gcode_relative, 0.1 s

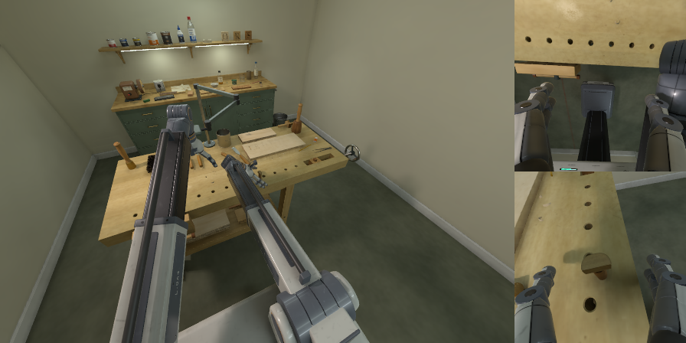R 708 -334 35, 4 -71 -71, -100 4 -9, 126, tips 0 -75 145, 12 74 146, -12 73 147. L 639 -11 271, 0 0 -100, 0 -100 0, 126, tips 0 75 145, 12 -74 147, -12 -74 147. Camera 38 -33 771, 67 -29 -69, -39 -92 0

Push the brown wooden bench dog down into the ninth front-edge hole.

T1 G91 G1 X0.0 Y-0.3 Z2.0 A0.4 B-0.4 C-0.3 S126.1
T1 M100 (thumb) 0.0 1.4 0.8
T1 M100 (index) 0.0 -1.4 0.8
T1 M100 (middle) 0.0 -1.4 0.6
